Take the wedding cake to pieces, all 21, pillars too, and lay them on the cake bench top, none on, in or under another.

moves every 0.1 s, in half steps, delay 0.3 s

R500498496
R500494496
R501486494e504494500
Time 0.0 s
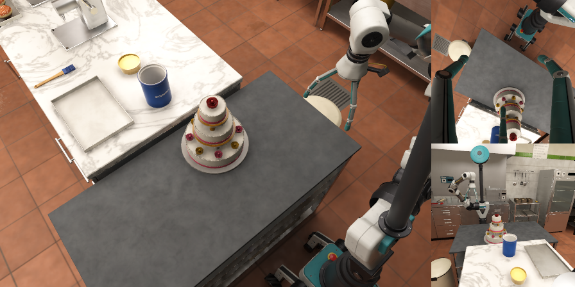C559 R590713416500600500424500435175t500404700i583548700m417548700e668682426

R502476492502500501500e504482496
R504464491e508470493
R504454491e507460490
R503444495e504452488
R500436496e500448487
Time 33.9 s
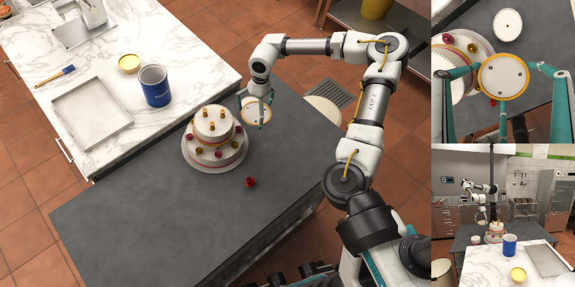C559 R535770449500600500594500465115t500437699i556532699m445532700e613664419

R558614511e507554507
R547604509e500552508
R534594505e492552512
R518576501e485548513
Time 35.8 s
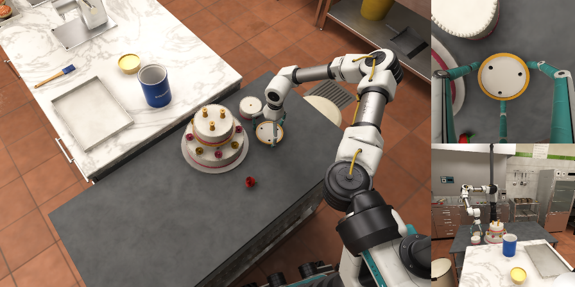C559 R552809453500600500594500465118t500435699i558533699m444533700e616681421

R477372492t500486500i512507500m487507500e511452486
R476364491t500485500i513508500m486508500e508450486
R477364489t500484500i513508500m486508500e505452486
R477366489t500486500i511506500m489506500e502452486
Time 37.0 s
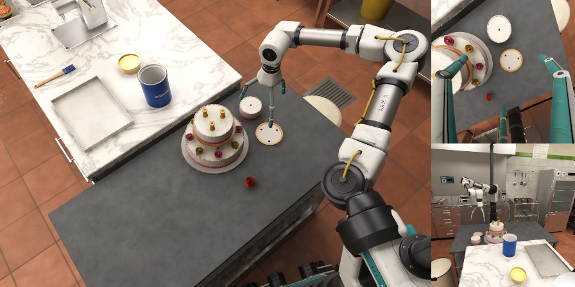C559 R541753450500600500594500465175t500403699i584548699m417548700e619657414

R370490471e388514543
R372506473e385522540
R379530471e389530536
R387554471e392540533
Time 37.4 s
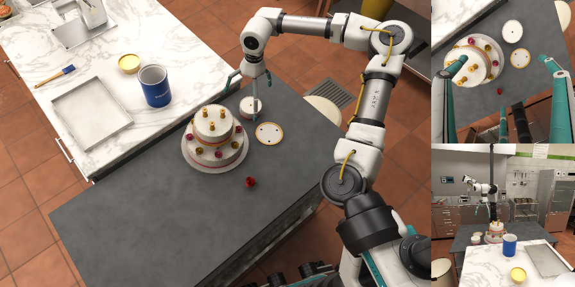C559 R527741448500600500594500465175t500403699i584548699m417548700e606652418

R404580473e405548528
R424592478
R449586485
R467568488
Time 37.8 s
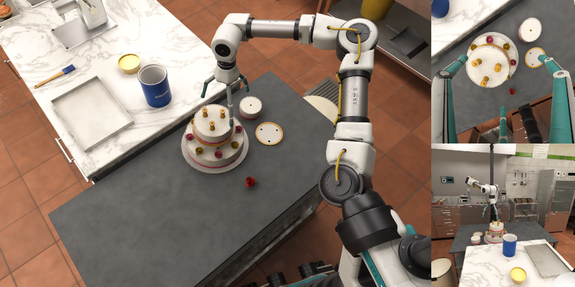C559 R503745443501600500594499465175t500403699i584548699m417548700e588656424

R484540493
hold
hold
hold
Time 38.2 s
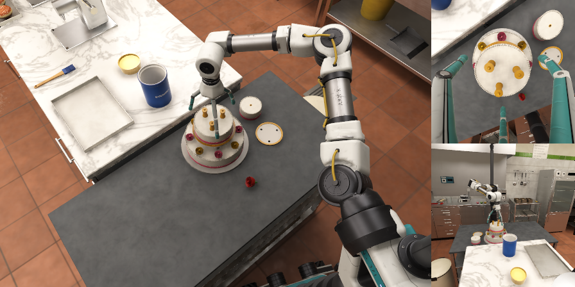C559 R492759440501600500594499465175t500403699i584548699m417548700e576662427

hold
R504528498t500503500i497499500m502499500
R507558501t500509500i492496500m507496500
R507566501t500512500i490494500m509494500
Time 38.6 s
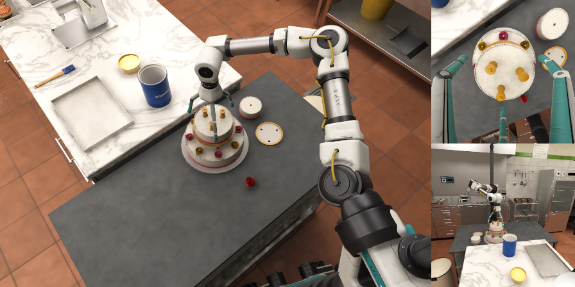C559 R491762440500600500594500465175t500403699i584548699m417548700e575663427

R506550503t500512500i490494500m509495500
Rt500512500i490494500m509495500
R504510498t500503501i495497502m504498501
Rt500513503i482490504m517490504
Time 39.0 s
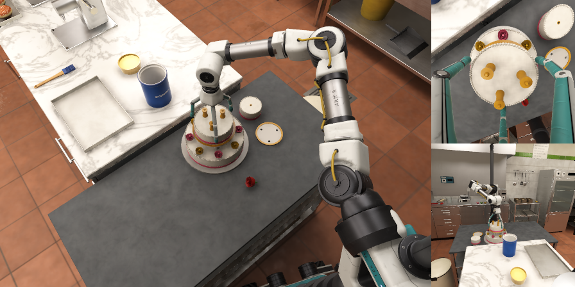C559 R492769440501600500594499465161t500413700i575544700m424544700e574665427

R503500497t500524504i469482504m531482504
R503492497t500528503i465480503m535480503
R501482496
R503468497m535480503
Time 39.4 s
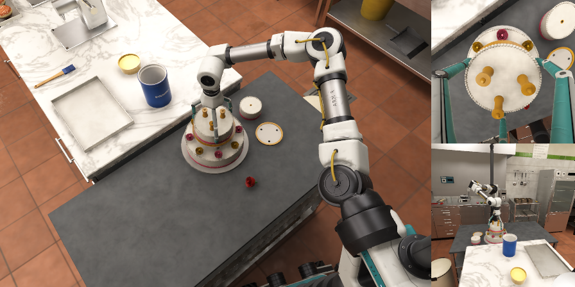C559 R492773441500600500594500465152t500418700i571541700m428541700e574665427

R503454497t500525503i466479503m535479503
R503458497m535478503
R503468497
Re497512503
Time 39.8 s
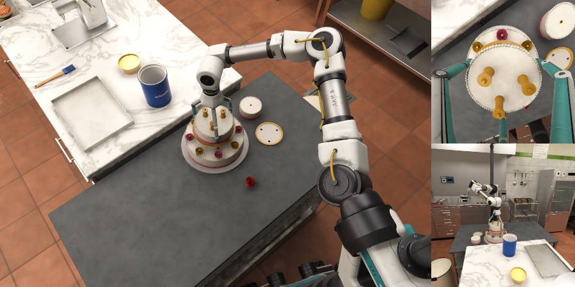C559 R492771441501600500594499465150t500420700i570542700m429542700e574665427

hold
hold
hold
hold
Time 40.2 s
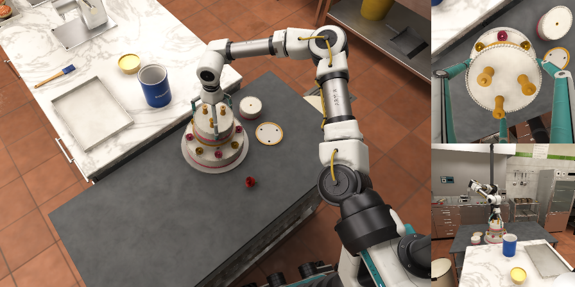C559 R492767441500600500594500465150t500420700i570542700m429542700e575663427

R491492469
R480492440
R467494403
R461494384
